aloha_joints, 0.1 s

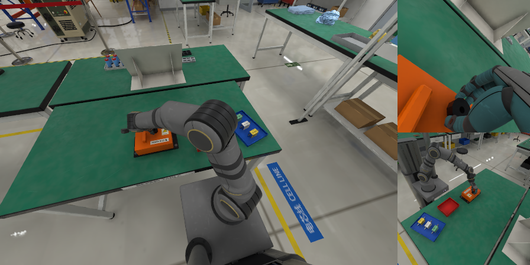R joints -32 22 13 102 -52 46 90, 461 266 77, -1 0 -100, 97 -23 -1, 24, tips 14 21 104, 18 57 105, 3 58 105. Torso joints 461. Base. Head -14 54. Camera 10 142 623, 57 -14 -81, -24 -97 0
[-0.560, 0.392, 0.226, 1.782, -0.906, 0.807, 1.578, 0.29, 0.014, 0.021, 0.104, 0.018, 0.057, 0.105, 0.003, 0.058, 0.105, 0.461, 0.000, 0.000, 0.000, -0.245, 0.949]

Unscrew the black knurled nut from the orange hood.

[-0.297, 0.299, 0.365, 1.928, -0.756, 0.407, 0.907, 0.11, 0.015, 0.047, 0.095, 0.017, 0.040, 0.100, 0.004, 0.049, 0.102, 0.461, 0.000, 0.000, 0.000, -0.244, 0.948]
